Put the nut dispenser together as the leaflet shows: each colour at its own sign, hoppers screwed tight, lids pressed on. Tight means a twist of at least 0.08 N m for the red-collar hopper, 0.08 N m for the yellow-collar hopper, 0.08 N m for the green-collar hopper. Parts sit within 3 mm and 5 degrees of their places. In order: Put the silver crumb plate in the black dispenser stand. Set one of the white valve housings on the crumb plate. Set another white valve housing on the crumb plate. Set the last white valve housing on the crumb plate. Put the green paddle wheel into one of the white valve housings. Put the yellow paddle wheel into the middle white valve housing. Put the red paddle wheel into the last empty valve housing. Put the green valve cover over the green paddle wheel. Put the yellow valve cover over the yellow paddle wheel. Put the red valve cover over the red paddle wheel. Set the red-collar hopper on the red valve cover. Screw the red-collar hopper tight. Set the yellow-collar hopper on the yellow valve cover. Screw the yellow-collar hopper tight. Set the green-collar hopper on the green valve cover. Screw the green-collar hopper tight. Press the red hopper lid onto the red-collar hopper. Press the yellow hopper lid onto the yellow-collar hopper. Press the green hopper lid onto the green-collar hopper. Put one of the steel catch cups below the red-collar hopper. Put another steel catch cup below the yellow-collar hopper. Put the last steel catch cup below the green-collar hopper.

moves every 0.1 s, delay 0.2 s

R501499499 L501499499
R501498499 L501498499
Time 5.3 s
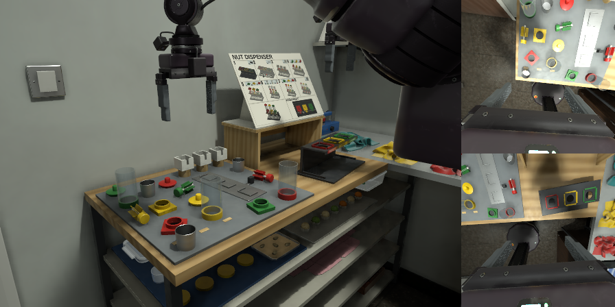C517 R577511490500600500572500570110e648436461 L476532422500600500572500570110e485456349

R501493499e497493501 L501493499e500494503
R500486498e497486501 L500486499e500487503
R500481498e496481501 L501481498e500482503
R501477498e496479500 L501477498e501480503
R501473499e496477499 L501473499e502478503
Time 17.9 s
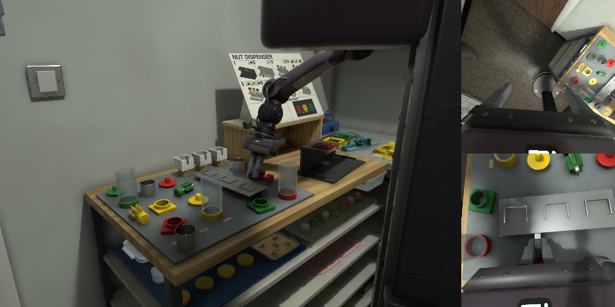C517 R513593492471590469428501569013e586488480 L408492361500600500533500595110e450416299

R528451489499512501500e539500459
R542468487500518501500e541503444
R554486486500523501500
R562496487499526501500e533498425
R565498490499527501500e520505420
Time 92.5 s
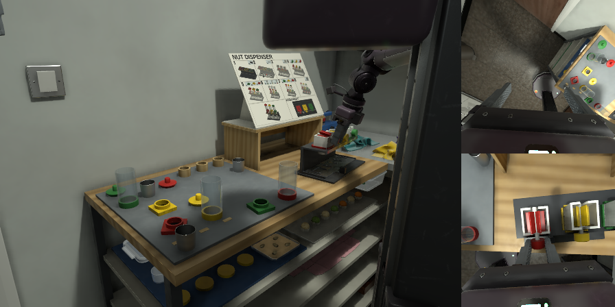C517 R585571510478596519566500576026e613492425 L408492360500600500532500595110e450416300

hold
hold
hold
hold
R501502498498500497500
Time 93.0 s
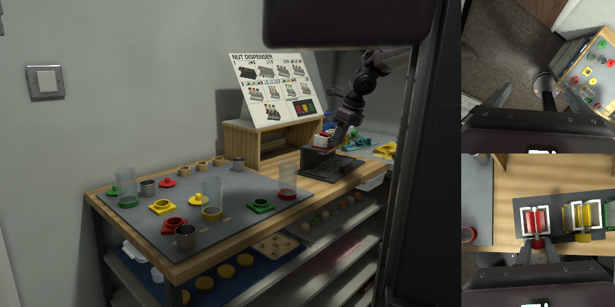C517 R585572510477595520566500576026e613492425 L408492360500600500532500595110e450416300

R501502498496500495500
R501502498494500494500
R501502497493500493500
R501503497493500493500
R501503497494500494500
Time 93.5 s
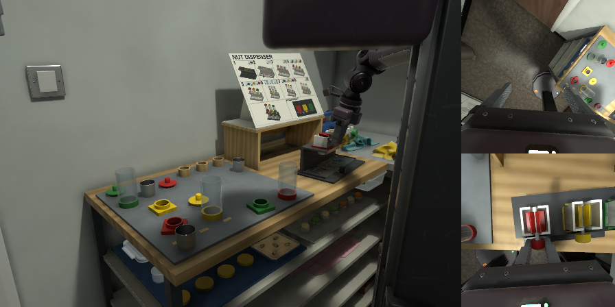C517 R585572510484598515566500575027e613491428 L408492360500600500532500595110e450416300

R501503498495499495500
R501503498496499496500
R501503498498500497500
hold
R501503498
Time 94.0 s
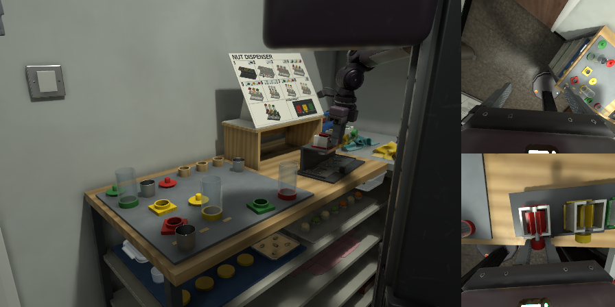C517 R585572509492599507565500576026e614490436 L408492360500600500533500595110e450416300

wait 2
R501501498498500498500
R500500498497500497500
R500500499497500497500
R500501499497500497500
R500503499
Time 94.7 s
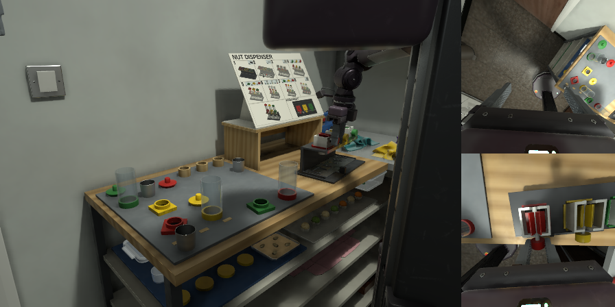C517 R585572509495600505566499575026e614489438 L408492360500600500532500595110e450416300

R500505499499500499500
R500507499
R500507499
hold
R501501499
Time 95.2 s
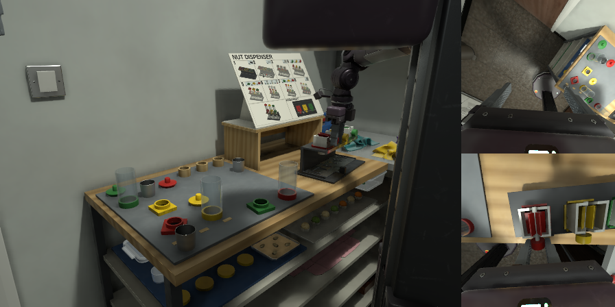C517 R585573509497600503566500575027e613489441 L408492360500600500532500595110e450416300

hold
hold
R501500498500500500515
hold
hold
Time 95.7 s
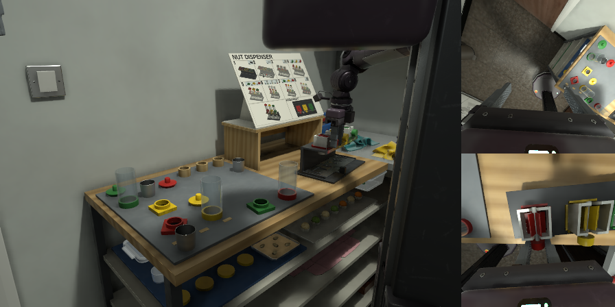C517 R585574510498600502566500575026e613489441 L408492360500600500532500595110e450416300

hold
hold
R500499499
hold
hold
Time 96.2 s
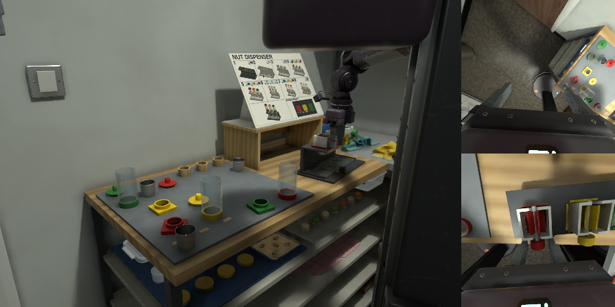C517 R585574509498600502566500575041e613489441 L408492360500600500532500595110e450416300

hold
R500485499
R498471498500499500500
R491469491500494501500e507487499
R481476482501489502536e509485494
R470486471502484502500e507491487
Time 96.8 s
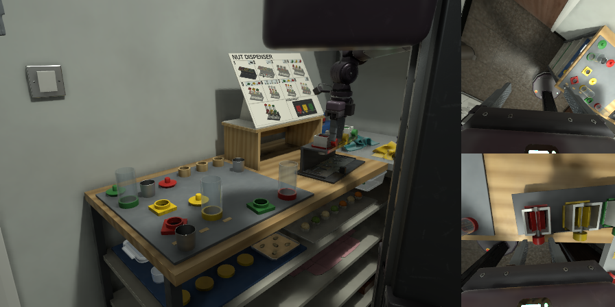C517 R584566509498600502564500577041e614487441 L408492361500600500532500595110e450416300

R460495463502479503500
R455502460501476504500
R454506460501475504500
R454508459501475505500
R454509458501476505500
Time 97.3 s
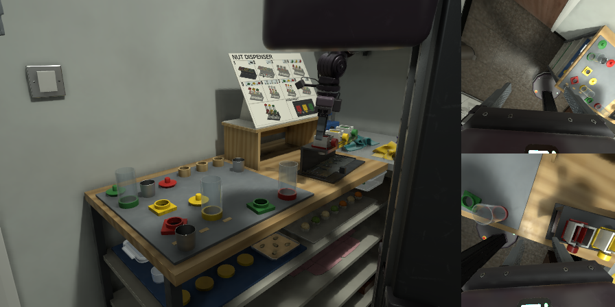C517 R564562491492600503532500595064e617484434 L408492360500600500532500595110e450416300

R455509457500476505500
R456509457500476505500
R456510458499476504500
R457514460499476504500
R461526465499478504500
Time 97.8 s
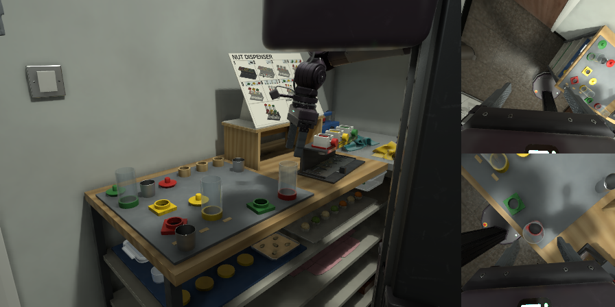C517 R539568468483598498486500599077e615489430 L408492360500600500532500595110e450416300

R467536470499482504500
R474536476499486503500
R481531482499489502500
R487522488499492502500
R492513492500496501500
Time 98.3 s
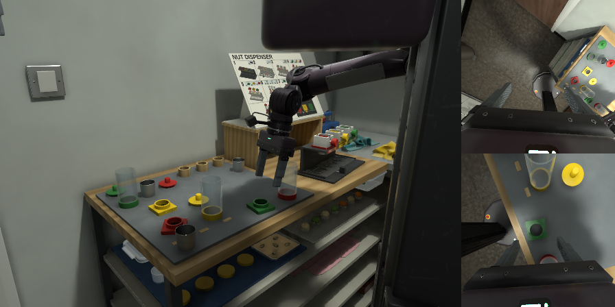C517 R521584451480597489452500588077e607500435 L408492360500600500532500595110e450416300

R496506496500498501500
hold
hold
hold
R502509499
R502518499e496505495
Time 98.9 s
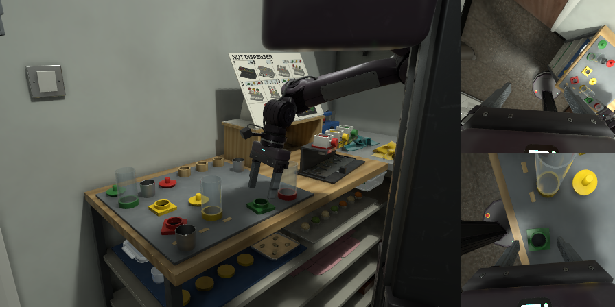C517 R517589448479597487447500585077e604504436 L408492360500600500532500595110e450416299

R502520499
R501518499
R501514500
R500509500
R500504500
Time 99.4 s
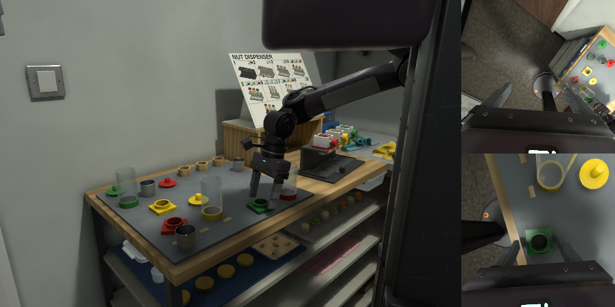C517 R518597448479597487447500585077e602505434 L408492360500600500532500595110e450416299

R501501500
hold
R501499499500500500470
hold
hold
hold
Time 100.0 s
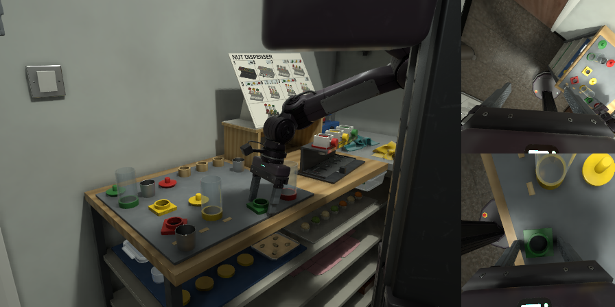C517 R518600448479597487447500585077e602506434 L408492360500600500533500595110e450416299

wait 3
R501500500
hold
hold
R502487501500501500500
R505472504500503500500
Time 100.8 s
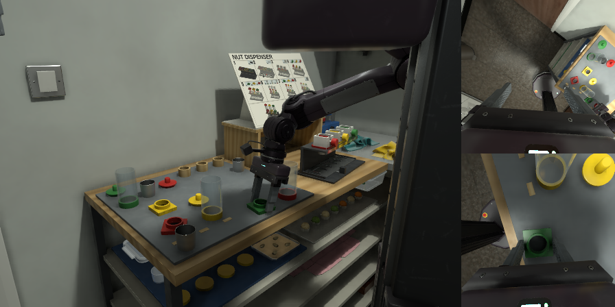C517 R517600448479597487447500585057e602506434 L408492360500600500532500595110e450416299

R510460508500507500500
R515453513500512500500
R519450518500516500500
R522452523500519500500
R528464531499524500500e511486491
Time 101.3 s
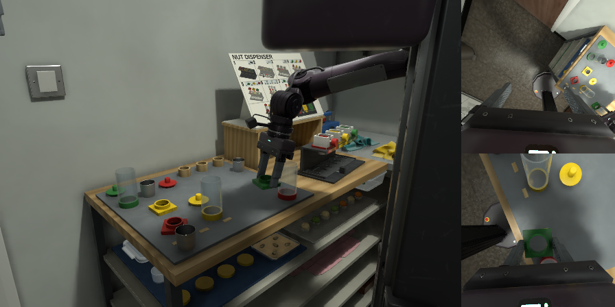C517 R522581453477597490459499591057e607500433 L408492360500600500533500595110e450416299

R533476539499530500500e508489486
R537485543500535500500
R540489544500537500500
R542492544500537500500
R542493544500537499500
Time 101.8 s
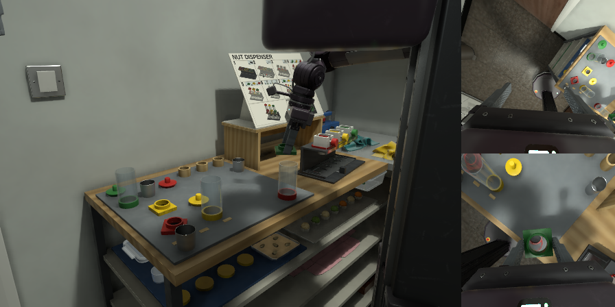C517 R539565474475597503513500599057e613492426 L408492360500600500532500595110e450416300

R543492545500537499500
R543491546501537500500
R543492546501537500500
R543493546500538500500
R542495546500538500500
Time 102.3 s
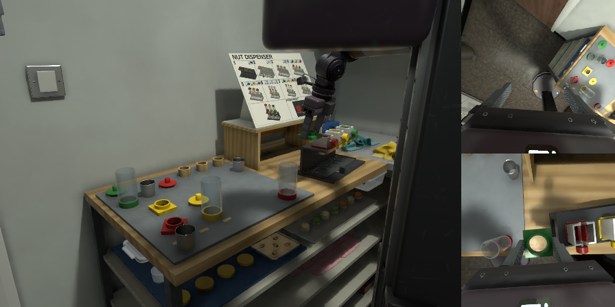C517 R562561499483597518575501566057e614491425 L408492360500600500533500595110e450416300

R543497546501537499500
R543497545501537499500
R542496544500538499500
R542495543500538499500
R541495543501536499500
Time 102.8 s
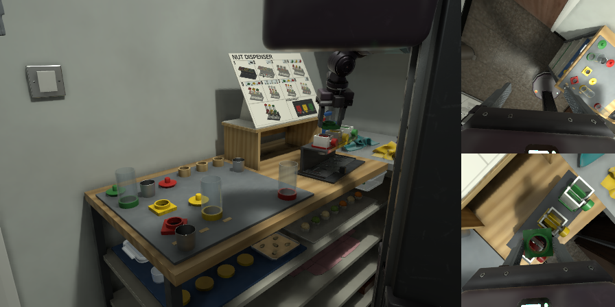C517 R585559525499597524600501500057e612492438 L408492360500600500533500595110e450416300

R536498539501532499500
R529502532500528499500
R521505523500520499500
R515508515501512499500
R510507508501507500500
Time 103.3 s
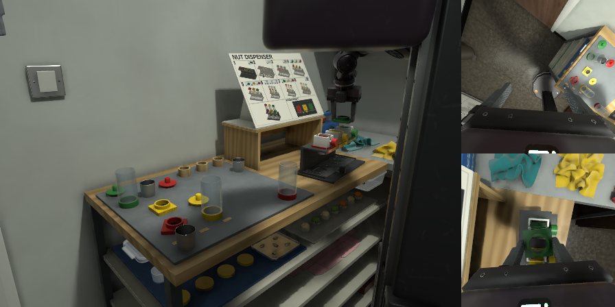C517 R603559547514597520582500443057e606489459 L408492361500600500532500595110e450416299

R506504503500504500500
R502501501
hold
R500500499501500500500
hold
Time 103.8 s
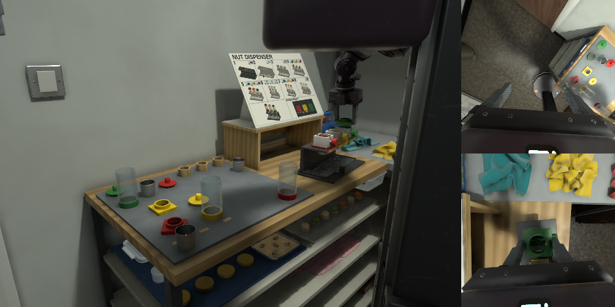C517 R606562551516597518576500435057e603488464 L408492360500600500532500595110e450416299

R501499498
R501498498500500500500
hold
R500501499
R500505499
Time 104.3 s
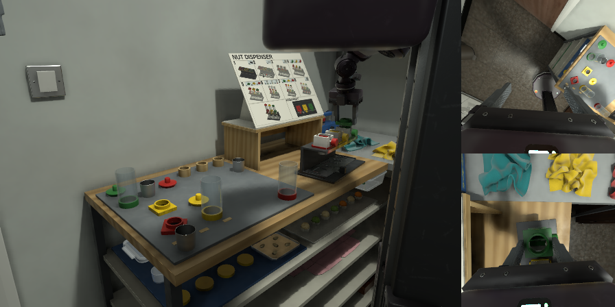C517 R606562551516597519576500435057e603488464 L408492360500600500532500595110e450416299

R500507499
R501506499
R501505499
R500505499
R501503499
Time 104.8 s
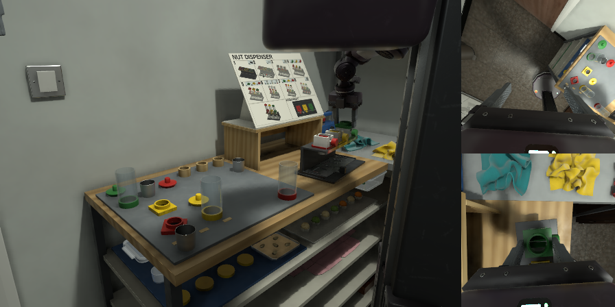C517 R606566551516597519576500435057e602489464 L408492360500600500532500595110e450416299

R501501498
hold
hold
R501501499500500500516
hold
hold
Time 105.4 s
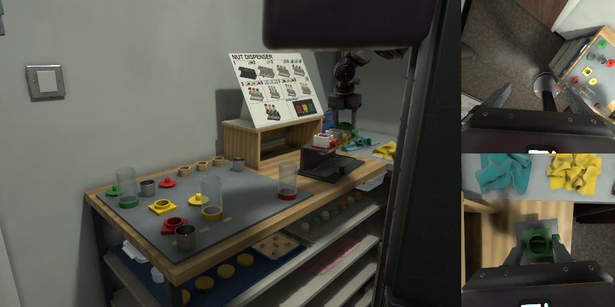C517 R606567551516597519576500435057e602489464 L408492360500600500532500595110e450416299

hold
hold
hold
hold
hold
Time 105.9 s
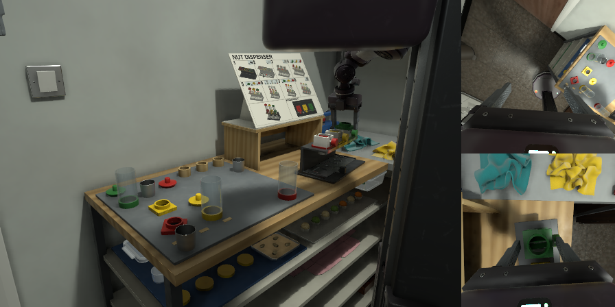C517 R606567551516597519576500435073e602489464 L408492361500600500533500595110e450416299

R500492497
R498479495500498500500
R488475490500493500500
R475483482500486500500
R463493474500479500504
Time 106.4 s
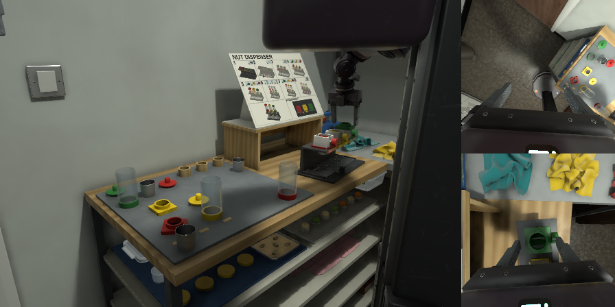C517 R605561550516597519577500437073e603489463 L408492360500600500532500595110e450416299

R454498469500474500500
R448500466500472500500
R446501465499471501500
R447502465499470501500e505502485
R447502464500470501500e509492490
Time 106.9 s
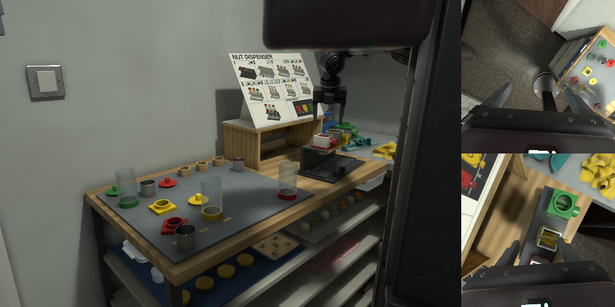C517 R582559535507597525597499476077e607493451 L408492360500600500532500595110e450416299

R448504463500470500500e507492494
R447508464499471500500
R446511464499471501500
R446512465500471501500
R447512466500471501500
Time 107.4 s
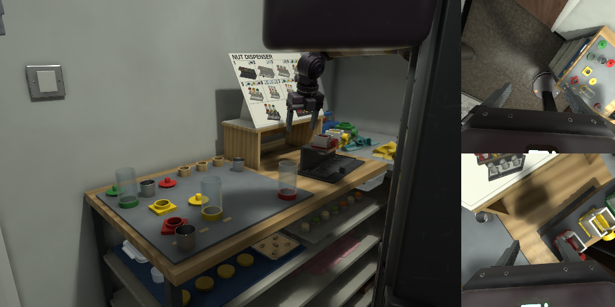C517 R553562515493597523595499531077e610492446 L408492360500600500532500595110e450416300

R449512467500471501500
R449511467500471501500
R448511467500471500500
R447511467500471500500
R447512467499472500500
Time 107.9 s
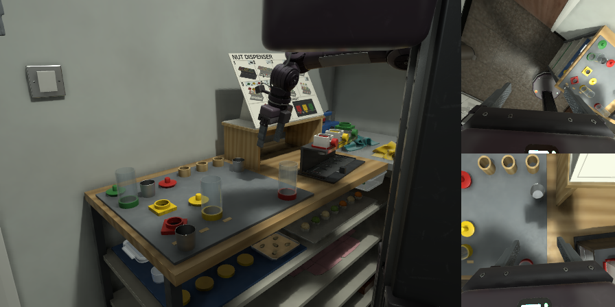C517 R524569496481597516564500577077e605495451 L408492360500600500532500595110e450416300

R449512466499472500500
R451511466500471501500
R452510466500471501500
R451510465500472501500
R449510465499472500500
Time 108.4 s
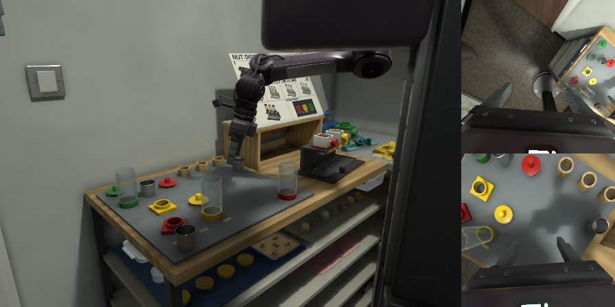C517 R495576478476597504514500599077e589501466 L408492360500600500533500595110e450416299

R448511465499471500500
R448510465500471501500
R449510464500472501500
R453509467500474500500
R460511473500478500500
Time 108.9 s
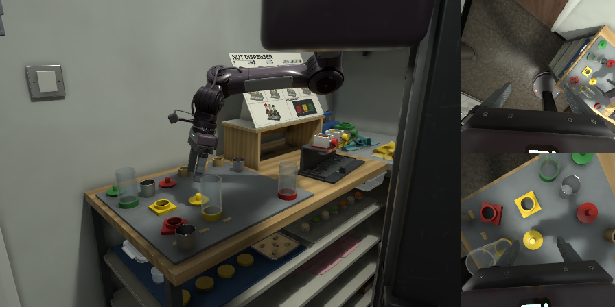C517 R467582459478597490460500592077e561511471 L408492360500600500533500595110e450416299

R471511480500484501500
R482509487500490501500
R492506493500494500500
R498502497
hold
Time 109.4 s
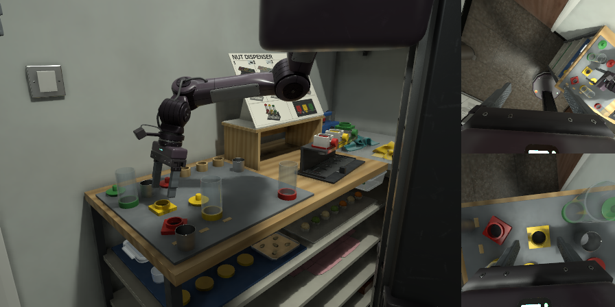C517 R450588447482597484433500574077e539515466 L408492360500600500532500595110e450416299

hold
hold
hold
R501509501
R501518501
R502520500
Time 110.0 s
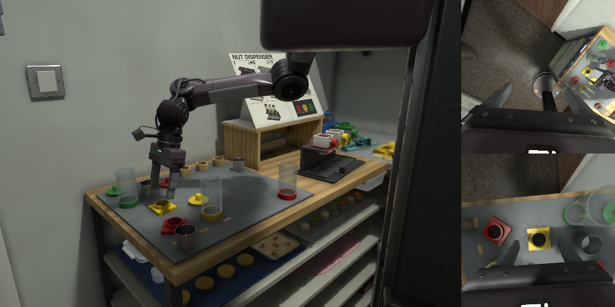C517 R449589447482597484432500574077e537515466 L408492360500600500532500595110e450416299

R501518500
R501514499
R500509499
hold
R501500499
